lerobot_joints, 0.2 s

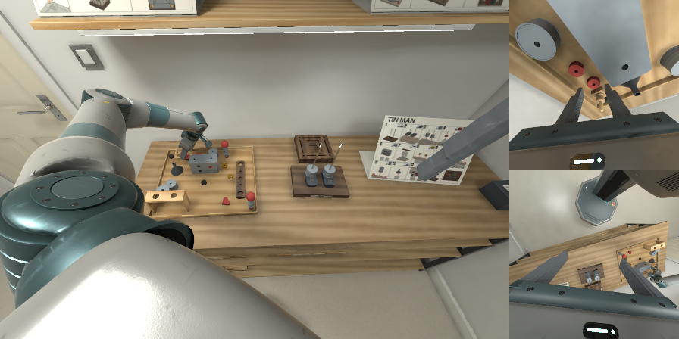R joints 104 36 -64 124 -59 100 -99, 409 -106 1360, -4 19 -98, -26 95 19, 128. L joints 60 67 -98 70 -119 65 -56, 481 750 836, -12 45 -88, -97 -25 0, 52. Torso joints 863. Base. Head 36 51. Camera 117 47 1583, 51 37 -78, 59 -81 0
{"right_j1.pos": 104.0, "right_j2.pos": 36.0, "right_j3.pos": -63.6, "right_j4.pos": 124.0, "right_j5.pos": -58.9, "right_j6.pos": 99.5, "right_j7.pos": -98.8, "right_grip.pos": 100, "left_j1.pos": 59.8, "left_j2.pos": 66.5, "left_j3.pos": -98.3, "left_j4.pos": 70.2, "left_j5.pos": -118.6, "left_j6.pos": 64.9, "left_j7.pos": -55.5, "left_grip.pos": 40, "t1.pos": 863.3, "forward.pos": 0.0, "left.pos": 0.0, "turn_left.pos": 0.0, "pan.pos": 36.3, "tilt.pos": 50.9}

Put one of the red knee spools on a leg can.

{"right_j1.pos": 104.0, "right_j2.pos": 36.0, "right_j3.pos": -63.6, "right_j4.pos": 123.9, "right_j5.pos": -58.9, "right_j6.pos": 99.5, "right_j7.pos": -98.8, "right_grip.pos": 100, "left_j1.pos": 58.1, "left_j2.pos": 65.0, "left_j3.pos": -98.4, "left_j4.pos": 67.7, "left_j5.pos": -118.5, "left_j6.pos": 63.0, "left_j7.pos": -55.4, "left_grip.pos": 40, "t1.pos": 863.3, "forward.pos": 0.0, "left.pos": -0.1, "turn_left.pos": 0.0, "pan.pos": 36.3, "tilt.pos": 50.9}
